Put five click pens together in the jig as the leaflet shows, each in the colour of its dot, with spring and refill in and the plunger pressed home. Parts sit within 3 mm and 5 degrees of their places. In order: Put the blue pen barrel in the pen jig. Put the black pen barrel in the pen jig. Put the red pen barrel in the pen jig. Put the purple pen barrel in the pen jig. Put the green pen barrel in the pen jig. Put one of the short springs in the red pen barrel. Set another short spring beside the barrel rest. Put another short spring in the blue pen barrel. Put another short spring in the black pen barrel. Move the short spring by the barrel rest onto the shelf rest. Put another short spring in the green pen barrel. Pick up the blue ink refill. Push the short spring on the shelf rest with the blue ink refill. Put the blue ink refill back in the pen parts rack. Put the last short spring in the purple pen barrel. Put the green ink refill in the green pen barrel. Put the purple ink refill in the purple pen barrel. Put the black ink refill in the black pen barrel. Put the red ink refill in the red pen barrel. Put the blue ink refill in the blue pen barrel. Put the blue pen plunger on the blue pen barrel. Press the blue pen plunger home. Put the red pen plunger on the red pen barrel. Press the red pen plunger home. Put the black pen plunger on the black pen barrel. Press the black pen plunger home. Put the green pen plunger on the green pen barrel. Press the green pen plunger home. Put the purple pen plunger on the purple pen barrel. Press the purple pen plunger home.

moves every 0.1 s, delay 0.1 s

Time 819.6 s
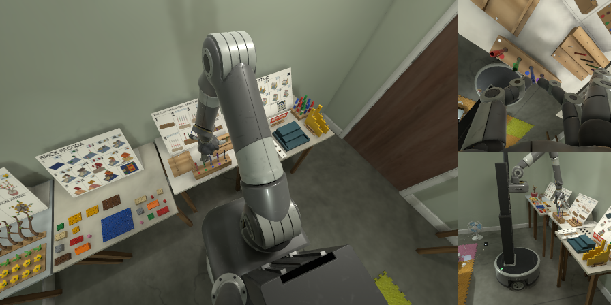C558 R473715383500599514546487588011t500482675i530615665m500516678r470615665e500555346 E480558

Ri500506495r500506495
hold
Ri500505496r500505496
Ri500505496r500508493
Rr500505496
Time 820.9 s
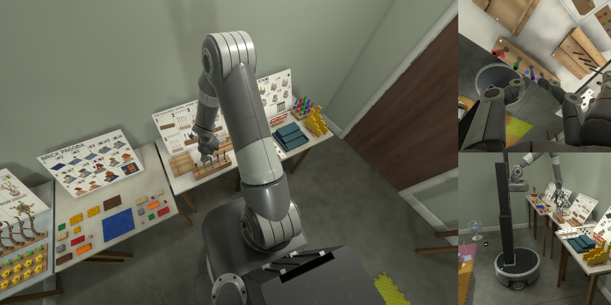C558 R473715383500599514546487588011t500481675i530625657m500516678r470624657e500555346 E480558

Rt500503500m500497500
Rt500504500m500495500
Rm500495500
Rt500504500m500495500
Rt500504500m500495500
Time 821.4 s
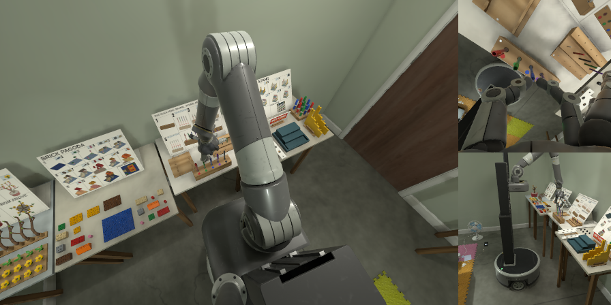C558 R473715383500599514546487588006t500484675i530625657m500513678r470624657e500555346 E480558

Rt500504500m500495500
Rt500504501
Rt500499500m500498499
Rt500507497i500497503m500487494r500497502
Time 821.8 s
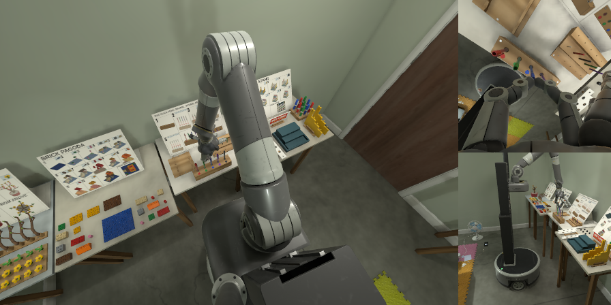C558 R473715383500599514546487588000t500488676i530625657m500508679r470624657e500555346 E480558

Rt500505498i500496504m500491496r500495505
Ri500495505
Rt500505498i500494505m500493497r500495504
Ri500497502r500499501
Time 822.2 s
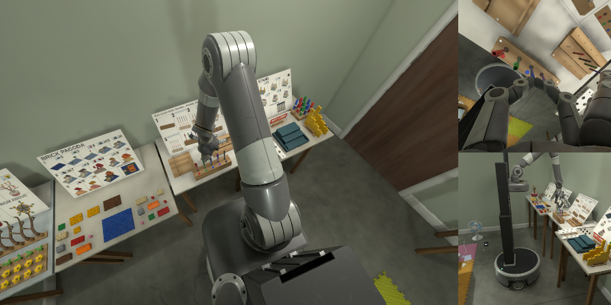C558 R473715383500599514546487588000t500488676i530622660m500506678r470621660e500555346 E480558

Ri500499500
Rt500506498i500498501m500491497r500503497
Ri500497502m500490496r500501499
Rt500507497i500496503m500489495
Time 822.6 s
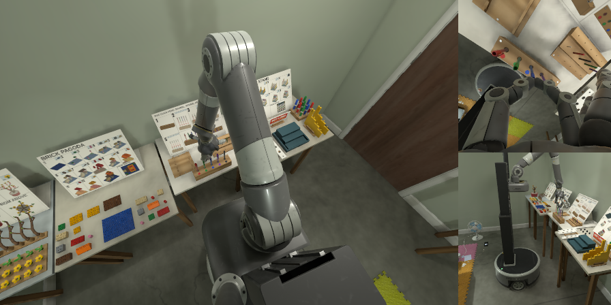C558 R473715383500599514546487588000t500489676i530618662m500506678r470619662e500555346 E480558

Rt500508496m500488494r500496503
Rt500509496i500497502m500487493
Rt500509496i500497502m500486493r500496503
Rt500510496i500497502m500485493r500496503
